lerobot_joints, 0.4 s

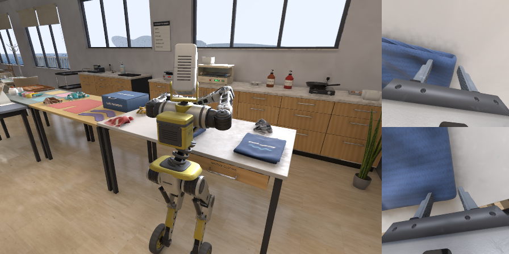R joints 107 -9 -108 103 -77 68 118, 274 104 867, 0 0 -100, -21 -98 0, 60. L joints 89 22 -94 87 -91 86 53, 473 62 867, 0 0 -100, -21 -98 0, 60. Torso joints 351. Base. Camera -893 -486 1448, 84 40 -37, 43 -90 1
{"right_j1.pos": 106.7, "right_j2.pos": -8.8, "right_j3.pos": -107.5, "right_j4.pos": 102.5, "right_j5.pos": -76.8, "right_j6.pos": 67.6, "right_j7.pos": 117.9, "right_grip.pos": 54, "left_j1.pos": 88.7, "left_j2.pos": 21.6, "left_j3.pos": -93.5, "left_j4.pos": 86.7, "left_j5.pos": -91.2, "left_j6.pos": 86.1, "left_j7.pos": 53.3, "left_grip.pos": 55, "t1.pos": 350.5, "forward.pos": 0.0, "left.pos": 0.0, "turn_left.pos": 0.0}

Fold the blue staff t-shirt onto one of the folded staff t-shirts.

{"right_j1.pos": 104.2, "right_j2.pos": -10.1, "right_j3.pos": -110.7, "right_j4.pos": 101.9, "right_j5.pos": -79.8, "right_j6.pos": 65.0, "right_j7.pos": 119.0, "right_grip.pos": 54, "left_j1.pos": 86.1, "left_j2.pos": 21.3, "left_j3.pos": -94.8, "left_j4.pos": 85.7, "left_j5.pos": -93.1, "left_j6.pos": 83.6, "left_j7.pos": 52.6, "left_grip.pos": 55, "t1.pos": 350.5, "forward.pos": -0.1, "left.pos": 0.2, "turn_left.pos": 0.0}
